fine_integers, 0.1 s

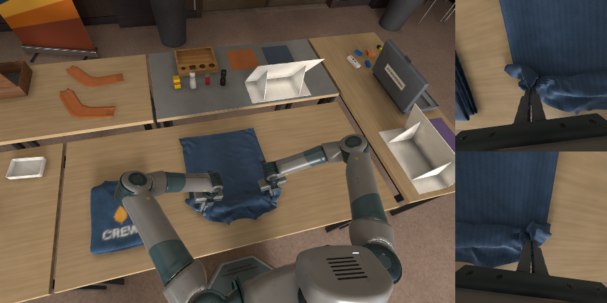R 487 -192 49, -8 -23 -97, 2 -97 23, 4. L 488 185 50, -9 23 -97, -2 -97 -23, 4. Base. Camera 129 231 1253, 47 -18 -86, -24 -97 7
48739,-19225,4939,29109,138,-1253,375,48789,18509,4994,-29083,208,1284,398,0,0,0

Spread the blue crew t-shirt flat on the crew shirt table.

48809,-19135,4717,29116,143,-1221,33,48877,18361,4711,-29097,216,1235,26,2,-1,0
